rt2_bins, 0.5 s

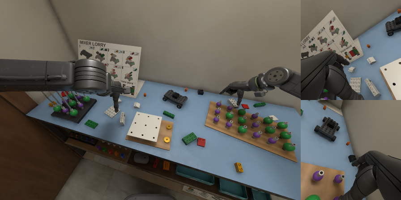R 554 -397 107, 0 -1 -100, 83 55 0, 59, tips 13 -11 103, 13 86 105, 5 36 63, -8 34 56, -18 33 50. L 459 133 185, 0 -1 -100, -100 0 0, 61, tips 13 11 103, 13 -89 104, 5 -37 62, -8 -33 56, -18 -32 50. Base. Head 0 46. Camera 137 8 521, 69 0 -72, 0 -100 1

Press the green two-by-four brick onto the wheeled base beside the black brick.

0 127 125 127 129 128 128 69 128 128 128 128 128 128 128 128 128 128 128 128 128 128 128 127 124 129 128 128 128 63 128 128 128 128 128 128 128 128 128 128 128 128 128 128 128 100 40 163 128 128
